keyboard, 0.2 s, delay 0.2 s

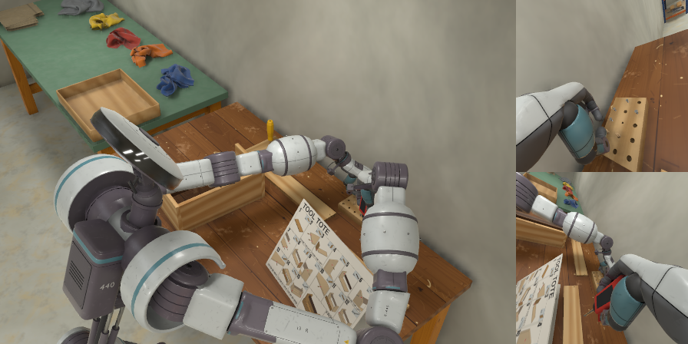R 313 1140 1137, 0 100 0, 0 0 100, 33, tips 4 30 150, 32 79 153, 9 89 155. L 388 1435 1494, 7 100 -1, -99 7 15, 5, tips 24 -40 133, 27 -77 135, 8 -54 93. Base. Camera 1500, -1 66 75, 100 1 0

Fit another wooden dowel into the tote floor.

R> x15 L> f11
